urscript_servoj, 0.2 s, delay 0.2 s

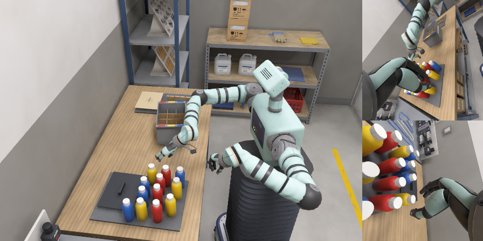R joints 96 21 -78 80 75 -96 81, 571 44 213, 23 -36 -90, 91 41 7, 44, tips 13 11 105, 18 68 105, 3 68 106. L joints 28 100 2 120 147 -79 1, 363 282 341, 5 -4 -100, -50 86 -6, 12, tips 12 -27 105, 17 -52 105, 4 -51 106. Torso joints 302. Base. Camera 608 1200 1307, -9 -80 -60, -99 12 -1
servoj([1.6690, 0.3688, -1.3550, 1.3906, 1.3138, -1.6801, 1.4051]) # right
rq_move(115) # right
set_thumb([0.013, 0.011, 0.105]) # right
set_index([0.018, 0.068, 0.105]) # right
set_middle([0.003, 0.068, 0.106]) # right
servoj([0.4845, 1.7437, 0.0262, 2.1012, 2.5739, -1.3786, 0.0161]) # left
rq_move(218) # left
set_thumb([0.012, -0.027, 0.105]) # left
set_index([0.017, -0.052, 0.105]) # left
set_middle([0.004, -0.051, 0.106]) # left
set_torso([0.302])
set_base([0.000, 0.000, 0.0000])

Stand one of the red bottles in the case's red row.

servoj([1.6070, 0.3415, -1.3909, 1.3784, 1.2292, -1.6345, 1.4250]) # right
servoj([0.4810, 1.7443, 0.0300, 2.1016, 2.5745, -1.3784, 0.0158]) # left
set_index([0.018, -0.052, 0.105]) # left
set_middle([0.004, -0.052, 0.106]) # left
set_base([0.000, 0.000, -0.0001])
